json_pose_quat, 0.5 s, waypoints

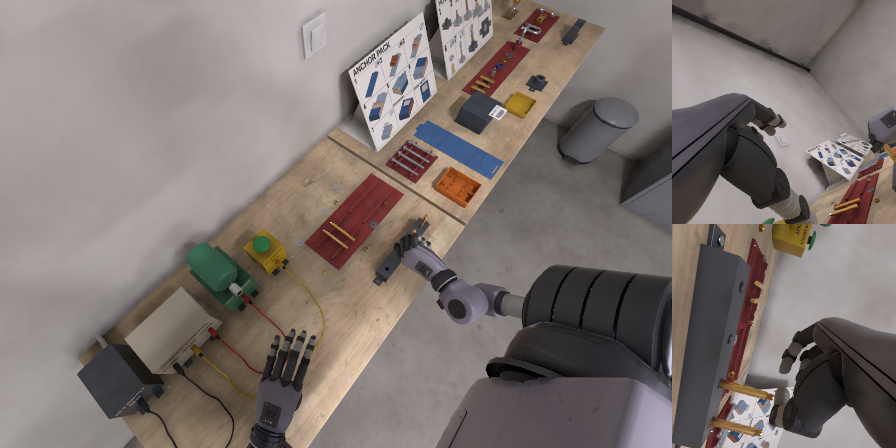R 244 -452 909, 49 -81 -33, 87 47 14, 7, tips 16 31 109, 22 62 110, 5 43 74, -11 40 66, -27 38 59. L 275 -42 994, 31 -85 -43, -15 40 -91, 96, tips 15 12 123, 26 -105 124, 5 -106 125, -16 -106 122, -40 -102 103. Base. Head -52 63. Camera 199 -50 1669, 28 -36 -89, -78 -62 0
{"right": {"position": [0.244, -0.452, 0.909], "rotation": [0.525, 0.453, 0.678, -0.244], "gripper": 0.007, "thumb": [0.016, 0.031, 0.109], "index": [0.022, 0.062, 0.110], "middle": [0.005, 0.043, 0.074], "ring": [-0.011, 0.040, 0.066], "little": [-0.027, 0.038, 0.059]}, "left": {"position": [0.275, -0.042, 0.994], "rotation": [0.094, -0.148, 0.831, -0.528], "gripper": 0.096, "thumb": [0.015, 0.012, 0.123], "index": [0.026, -0.105, 0.124], "middle": [0.005, -0.106, 0.125], "ring": [-0.016, -0.106, 0.122], "little": [-0.040, -0.102, 0.103]}, "base": [0.000, 0.000, 0.000], "head": [-0.900, 1.099]}

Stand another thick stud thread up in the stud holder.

{"right": {"position": [0.296, -0.423, 0.924], "rotation": [0.274, 0.623, 0.687, -0.253], "index": [0.023, 0.062, 0.110], "middle": [0.005, 0.044, 0.074], "ring": [-0.012, 0.040, 0.065], "little": [-0.027, 0.037, 0.059]}}
